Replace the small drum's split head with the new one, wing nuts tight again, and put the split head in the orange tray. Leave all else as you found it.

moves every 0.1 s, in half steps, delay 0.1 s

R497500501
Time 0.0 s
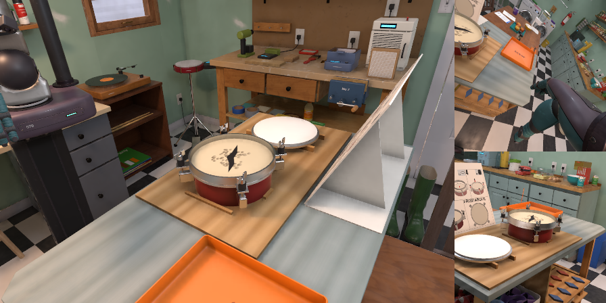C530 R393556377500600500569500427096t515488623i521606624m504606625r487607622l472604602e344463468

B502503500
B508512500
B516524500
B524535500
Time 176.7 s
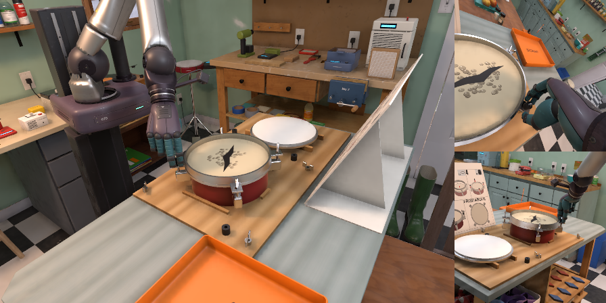C530 R468594405500600500514500401018t515530624i524563626m506563625r490540566l479539560e445481493

Rt501503499i499498499m500499499r500500499l500500499
Rt501508497i499496498m500497498r500500497l500500497
Rt501514496i499492498m500493498l501500497
Rt501511497r500500497
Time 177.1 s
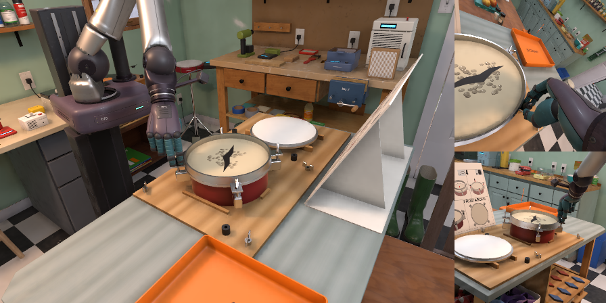C530 R468594405500600500514500401011t515535623i523561625m506561625r490540564l479539558e445481493

Ri499493498m500494498r500500497l501501498
R496492499i499492498l500500498
R496484500r500500497l500500498
R496476500r500501497l500500498
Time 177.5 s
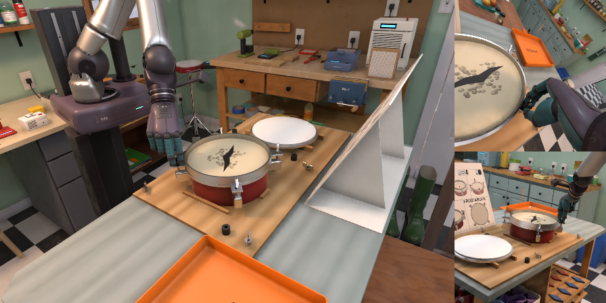C530 R468594405500600500514500401009t515536623i524560625m506560625r490540561l479540555e445481493

R497474501
R498472499r500501498l500501498
R497470501
R497468501r500501498l500501498
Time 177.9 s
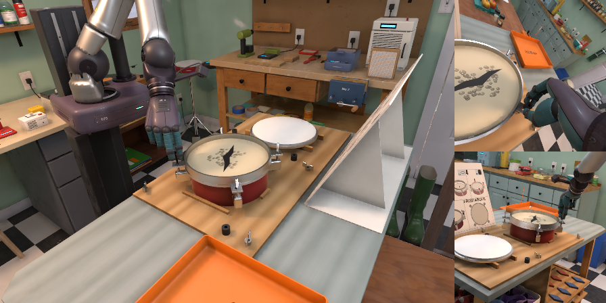C530 R468589405500600500514500401009t515536623i524559626m506560625r490541558l478540553e443480496

R497470501
R496478500
Rt502510496r499501499l500501499
hold
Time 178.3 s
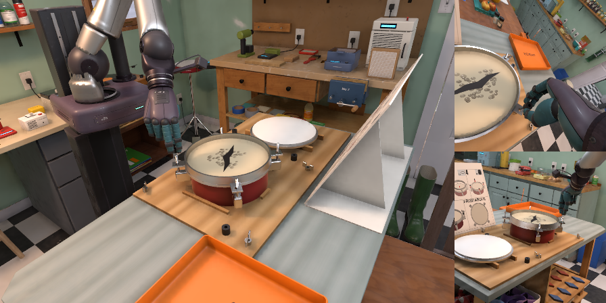C530 R468585405500600500514500401009t515536623i524559626m506560625r490542556l478541551e441479498

hold
hold
R507502483500486500500
R517502464500470500500
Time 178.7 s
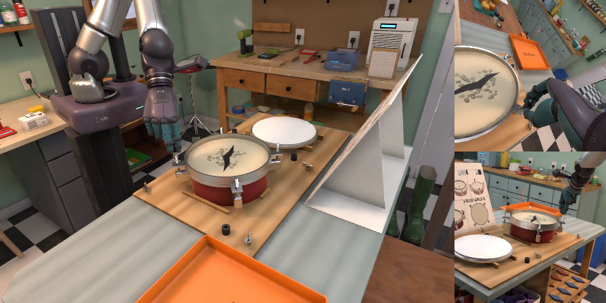C530 R467585405500600500514500401009t515536623i524559626m506560625r489542556l478542551e440479498

R524502445500458500500
R526500440500454500500
R528498442501452498500e443470374
R529496445499454497500
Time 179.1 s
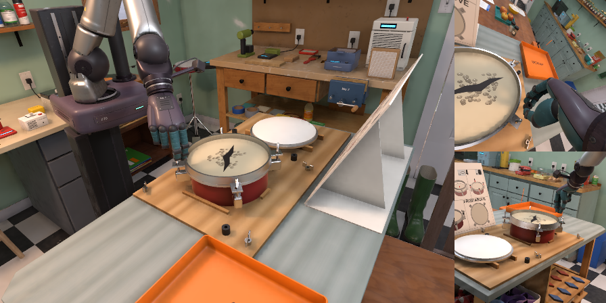C530 R472586397499600501536501407009t515536623i524559626m506560625r489542556l478542551e435473482

R528494447499454497500
R528496447499454497500
R527496444499454497500e443504389
R528498442499452497500e445512390
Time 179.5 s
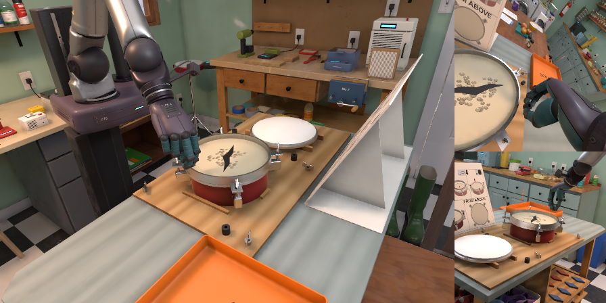C530 R477586388499600501559501420009t515536623i524559626m506560625r489542556l478542551e427471462

R527502444501450498500t503510497i498493497r500501500e448520393
R527504448501450498500e451528396
R524512451501452498500
R522522457501456498500
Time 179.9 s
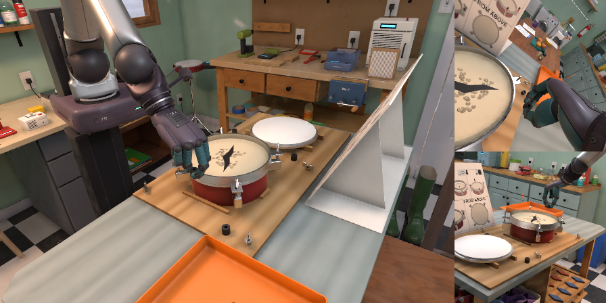C530 R482586379499600500580501439009t516535623i524559625m506559624r490543556l478542551e419474445

R517546464501466498500
R516576472
R509596482
R506600491
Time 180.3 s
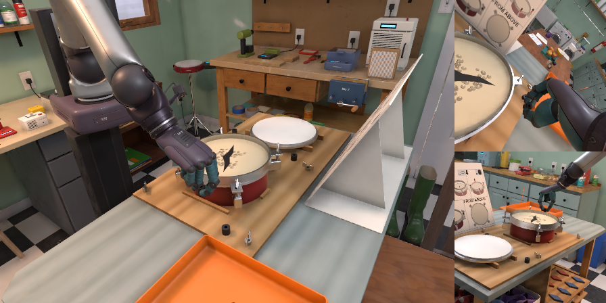C530 R485595372499600501589501455009t516535623i524559625m506559624r490543556l478542551e415481430

R501584496
R498564499
R499546502
R497534501
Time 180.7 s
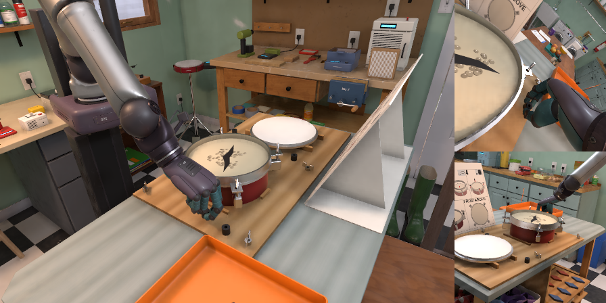C530 R486609371499600501589501455009t516535623i524559625m506559624r490543556l478542551e415490419

R499522502
hold
R497504501498500499500
Rt500511497m500497499
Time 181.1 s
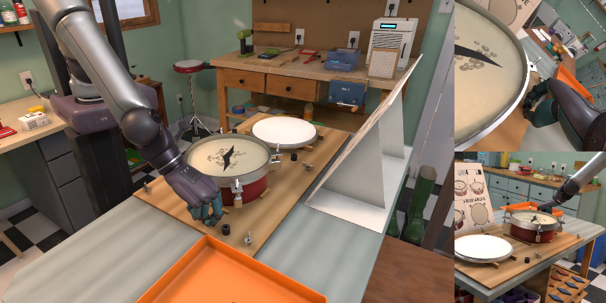C530 R486612371500600500589500455009t516535623i524559625m506559624r490543556l478542551e414493416

hold
hold
R497498501
hold
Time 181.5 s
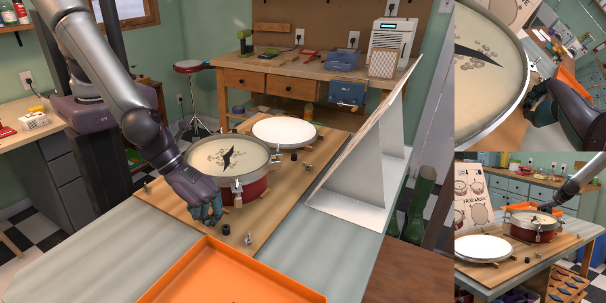C530 R486612371500600500589500455009t516535623i524559625m506559624r490543556l478542551e414494415

hold
R499500502
R497498501
hold
hold
